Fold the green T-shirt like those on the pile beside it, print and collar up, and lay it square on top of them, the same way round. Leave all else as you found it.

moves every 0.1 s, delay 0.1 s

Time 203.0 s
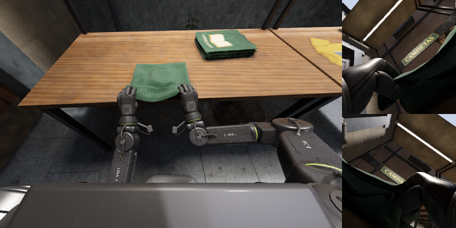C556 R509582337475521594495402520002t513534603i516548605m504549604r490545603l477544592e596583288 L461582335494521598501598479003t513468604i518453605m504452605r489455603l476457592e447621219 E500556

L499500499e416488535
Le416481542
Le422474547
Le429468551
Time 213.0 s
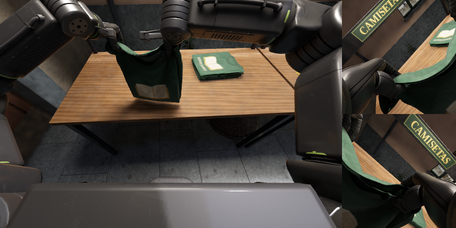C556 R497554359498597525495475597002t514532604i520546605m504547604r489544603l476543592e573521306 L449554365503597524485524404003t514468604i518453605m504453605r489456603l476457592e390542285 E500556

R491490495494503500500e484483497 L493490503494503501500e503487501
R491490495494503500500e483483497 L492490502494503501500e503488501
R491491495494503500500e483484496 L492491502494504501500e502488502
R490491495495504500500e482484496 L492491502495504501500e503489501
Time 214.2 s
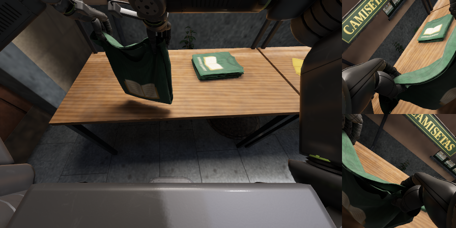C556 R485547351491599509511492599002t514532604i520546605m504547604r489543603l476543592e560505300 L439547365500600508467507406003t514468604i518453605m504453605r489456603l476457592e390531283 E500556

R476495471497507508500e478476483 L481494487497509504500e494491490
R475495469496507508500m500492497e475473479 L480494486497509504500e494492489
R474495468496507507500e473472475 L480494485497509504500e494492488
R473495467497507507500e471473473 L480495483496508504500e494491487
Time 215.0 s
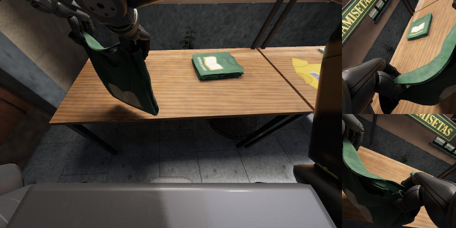C556 R468545333477597505527501596002t513532604i520546605m504547605r489543603l476543592e546490288 L427545357493600501450497413003t515468604i518453605m504453605r489457603l476457592e386526275 E500556

R473498468497505507500i497484493 L482497483497507503500e494492486
R473498469497505506500 L482497482497506503500e494493486
R474498469497505506500 L483497482497506503500e495493487
R475498470498505505500r500498500e476497488 L484497483497506503500e496494487
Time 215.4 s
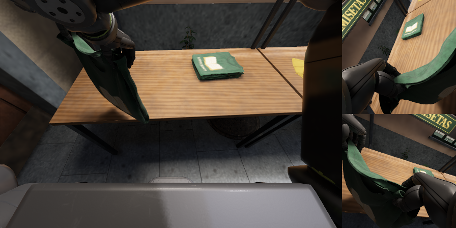C556 R459544323471596504533506594002t512532604i515546605m503547605r489543602l476542592e540491288 L421544352490599498444493418003t515468604i518453605m504453605r489457603l476457592e384523270 E500556

R476498472498505505500e477496487 L486498484497506503500e497495489
R478498475498504505500r500498500e478497487 L487498485497505502500e497496490
R480498477498504505500 L488498486498505502500e497497491
R483499480498503504500 L489499488498504502500e497498492
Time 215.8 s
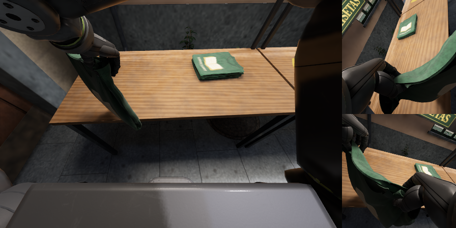C556 R451544315466594504537510592002t512532604i514546605m503546605r489543603l476542592e533490285 L416544347487599496439489422002t515468604i518453605m504453605r489457603l476457592e382522266 E500556

R488499485 L493499491
hold
hold
hold
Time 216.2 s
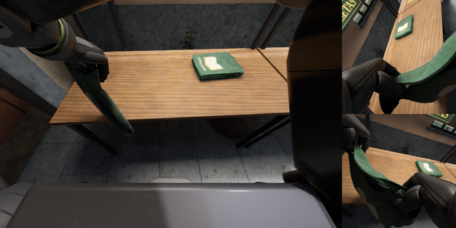C556 R447544310463593503539513591002t512532604i514546605m503546605r489542603l476542592e529489282 L413544345485599495436487424002t515468604i518453605m504453605r489457603l476457592e382521264 E500556

hold
hold
hold
R502499498 L502498498
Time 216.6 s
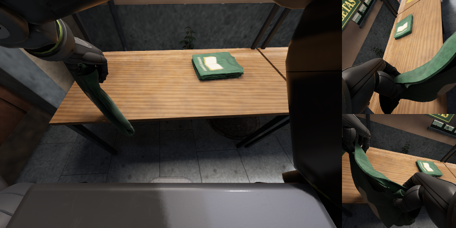C556 R446544309463593503539513591002t512532604i514546605m503546605r489542603l476542592e529489282 L413544344485599495436487424002t515468604i518453605m504453605r489457603l476457592e381521264 E500556

hold
R502499498
hold
hold
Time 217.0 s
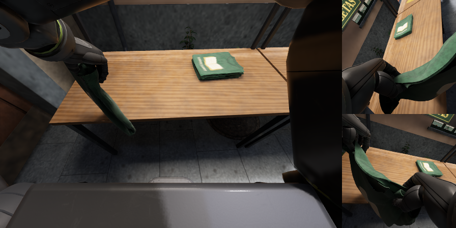C556 R447544309463593503539513591002t512532604i514546605m503546605r489542603l476542592e529489282 L413543344485599495436487424002t515468604i518453605m504453605r489457603l476457592e381521264 E500556

hold
hold
hold
hold
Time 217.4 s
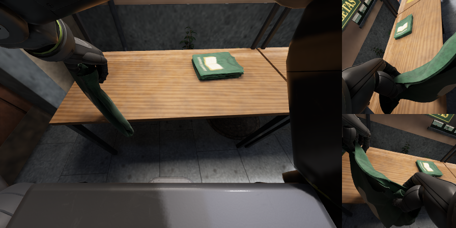C556 R447544309463593503539513591002t512532604i514546605m503546605r489542603l476542592e529489282 L413543344485599495436487424002t515468604i518453605m504453605r489457603l476457592e381521264 E500556

hold
hold
hold
B501500499
B505500496
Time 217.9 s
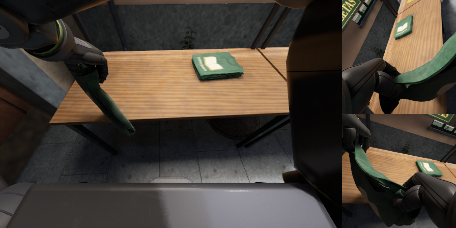C556 R447544309463593503539513591002t512532604i514546605m503546605r489542603l476542592e529489282 L413543344485599495436487424002t515468604i518453605m504453605r489457603l476457592e381521264 E500556

B511500491
B518499485
B525499479
B532498474
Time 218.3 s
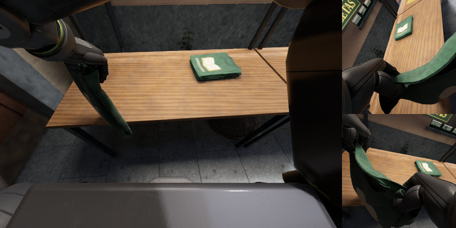C556 R447543310463593503539513591002t512532604i514546605m503546605r489542603l476542592e529490284 L413543345485599495436487424002t515468604i518453605m504453605r490457603l476457592e382521265 E500556

B538498469
B543497465
B548497461
B552497457
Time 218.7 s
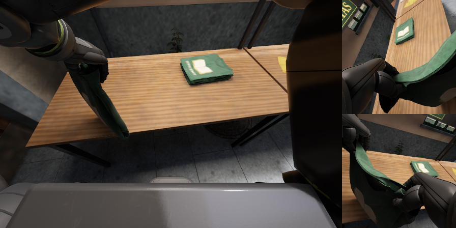C556 R447544310463593503539513591002t512532604i514546605m503546605r489542603l476542592e529489283 L413544345485599495436487424002t515468604i518453605m504453605r490457603l476457592e382521265 E500556

Rt505528486 B556496454
B558496452
B560496451
B562496449
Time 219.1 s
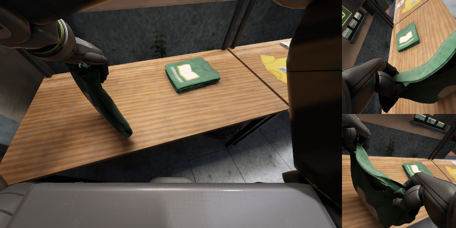C556 R447544310463593503539513591002t511532604i514546605m503547605r489542603l476542592e530489283 L413544345485599495436487424002t515468604i518453605m504453605r490457603l476457592e382521264 E500556

B562495449
B562495449
B560495451
B559496452
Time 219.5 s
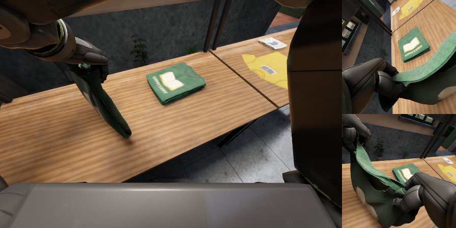C556 R447544309463593503539513591002t511532604i514546605m503547605r489542603l476542592e530489282 L413544344485599495436486424002t515468604i518453605m504453605r490457603l476457592e382521264 E500556

B556496454
B552497457
B547497461
B543497465
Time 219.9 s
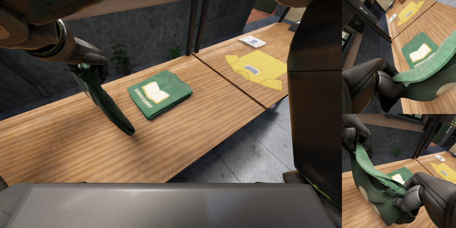C556 R447544309463593503539513591002t511532604i514546605m503547605r489542603l476542592e529489281 L413544344485599495436486424002t516468604i518453605m504453605r490457603l476457592e381521263 E500556

Rt505528486 B538498469
B532498474
B525499479
B519499485
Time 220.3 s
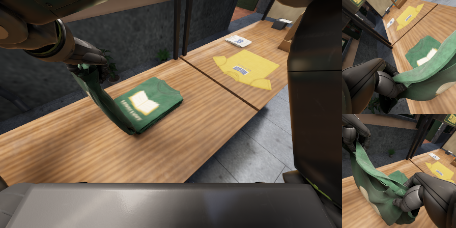C556 R447544309463593503539513591002t511532604i514546605m503547605r489542603l476542592e529489281 L413543344485599495436486424002t516468604i518453605m504453605r490457603l476457592e381521263 E500556

B512500490
hold
hold
hold
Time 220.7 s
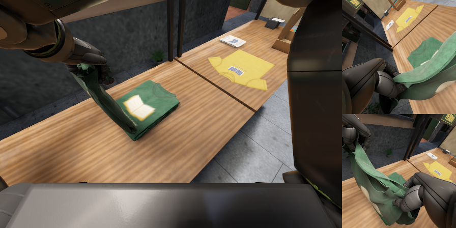C556 R446544309463593503539513591002t511532604i514546605m503547605r489542603l476542592e529489281 L413543344485599495436486424002t516468604i518453605m504453605r490457603l476457592e381521262 E500556

hold
hold
hold
hold
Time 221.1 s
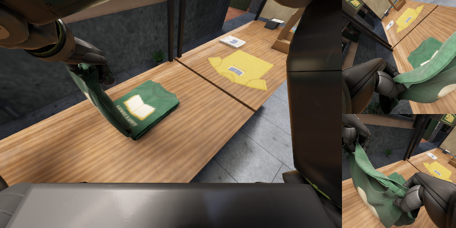C556 R447544309463593503539513591002t511532604i514546605m503547605r489542603l476542592e529489283 L413543344485599495436487424002t516468604i518453605m504453605r490457603l476457592e381521264 E500556

hold
hold
hold
hold
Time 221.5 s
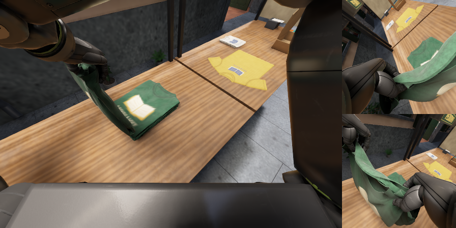C556 R447544309463593503539513591002t511532604i514546605m503547605r489542603l476542592e529489282 L413543344485599495436487424002t516468604i518453605m504453605r490457603l476457592e381521264 E500556

hold
hold
hold
hold
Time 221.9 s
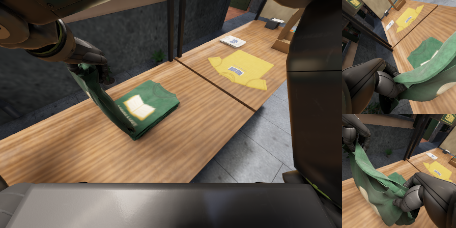C556 R447544309463593503539513591002t511532604i514546605m503547605r489542603l476542592e529489282 L413543344485599495436487424002t516468604i518453605m504453605r490457603l476457592e381521264 E500556

hold
hold
hold
hold
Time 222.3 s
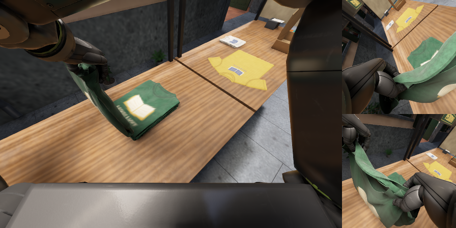C556 R447544309463593503539513591002t511532604i514546605m503547605r489542603l476542592e529489282 L413543344485599495436487424002t516468604i518453605m504453605r490457603l476457592e381521264 E500556

hold
hold
hold
R500499496 L499499495
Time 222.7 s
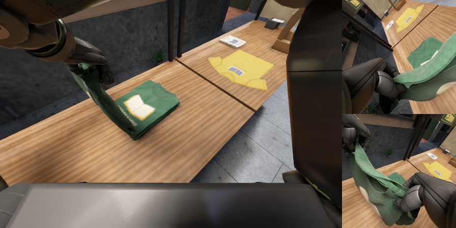C556 R447544309463593503539513591002t511532604i514546605m503547605r489542603l476542592e529489282 L413543344485599495436487424002t516468604i518453605m504453605r490457603l476457592e381521264 E500556

R500500493501499501500 L498499491
R499500490 L496500488e496500491
R499500489502499501500 L496500487e495501488
R499500490 L497501488e496501490
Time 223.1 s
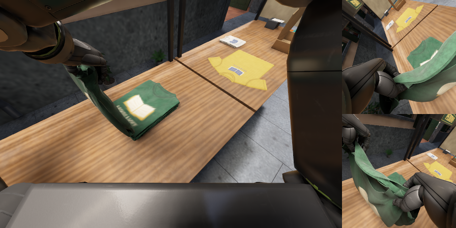C556 R446544308462593503539513591002t511532604i514546605m503547605r489542603l476542592e529489282 L412544342485599495436487424002t516468604i518453605m504453605r490457603l476457592e381522262 E500556

R499501491502499501500 L497501489
R499502493502499501500 L498502491
R500503494 L498502493501501500500
L499502495
